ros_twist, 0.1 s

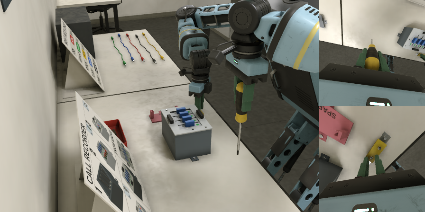R 358 -174 29, 0 0 -100, -68 -73 0, 18. L 435 313 312, -1 0 -100, 1 -100 0, 29. Base. Camera 794 965 702, -20 -85 -48, -97 25 -4

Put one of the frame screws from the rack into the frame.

right_twist: {linear: {x: 0.001, y: -0.001, z: -0.009}, angular: {x: 0.00, y: 0.00, z: -0.58}}
right_gripper: {position: 0.018}
left_twist: {linear: {x: 0.000, y: 0.000, z: 0.000}, angular: {x: 0.00, y: 0.00, z: 0.00}}
left_gripper: {position: 0.000}
cmd_vel: {linear: {x: 0.000, y: 0.000}, angular: {z: 0.00}}
